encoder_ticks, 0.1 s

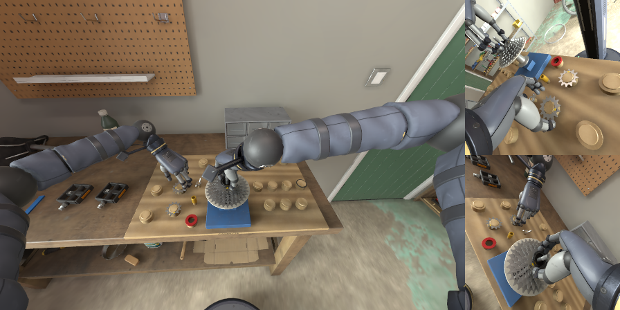R joints 110 26 -102 122 66 -61 72, 441 30 172, 2 1 -100, 82 58 3, 38, tips 15 20 124, 24 72 126, 6 73 125, -9 41 63, -22 39 57. L joints 82 49 -90 80 124 -82 -90, 512 228 66, 0 -1 -100, 45 89 -1, 70, tips 15 -4 124, 23 -89 125, 6 -89 125, -10 -40 66, -21 -39 59. Torso joints 704. Base. Camera 134 3 543, 75 3 -66, 3 -100 0
3294,2340,891,3440,2804,1349,2862,38,15,20,124,24,72,126,6,73,125,-9,41,63,-22,39,57,2987,2604,1029,2959,3458,1112,1025,70,15,-4,124,23,-89,125,6,-89,125,-10,-40,66,-21,-39,59,704,0,0,2048

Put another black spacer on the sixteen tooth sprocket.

3293,2340,890,3441,2801,1350,2863,40,15,18,124,24,74,126,6,75,125,-10,41,63,-21,39,57,2971,2600,1028,2953,3451,1123,1016,70,15,-4,124,23,-89,125,6,-89,125,-10,-40,66,-20,-39,59,704,0,0,2048
